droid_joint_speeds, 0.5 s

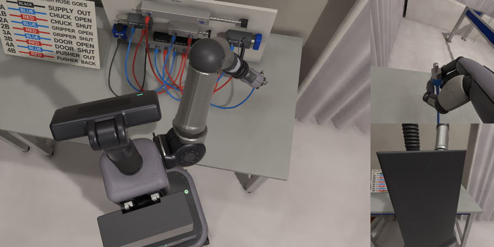R joints 151 19 -37 124 104 39 4, 276 -493 988, 24 -36 -90, -84 -53 -2, 0, tips 13 35 91, 16 43 92, 5 38 53, -9 36 47. Torso joints 812. Base. Camera -205 -97 2281, 29 -7 -95, -29 -96 -2

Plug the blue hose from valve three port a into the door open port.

[-0.36, 0.29, -0.09, -0.24, -0.12, -0.13, 0.27, 1.00, 0.002, 0.008, -0.006, 0.003, -0.008, -0.008, 0.000, 0.000, 0.000, 0.000, 0.000, 0.000, 0.000, 0.000, 0.000, 0.000]
